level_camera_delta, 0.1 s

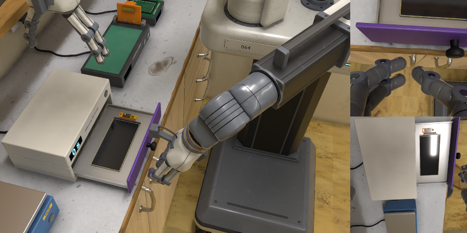R -207 447 557, 0 100 0, 96 0 -26, 126, tips 0 -75 146, 12 74 147, -12 74 147. L -32 686 439, -48 87 13, 26 0 97, 6, tips 0 12 145, 12 -11 147, -12 -11 147. Camera 729, 0 76 65, 100 0 0

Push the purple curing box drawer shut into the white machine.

R500500500500500500500 L487500503500500500501t500500500i500500500m500500500
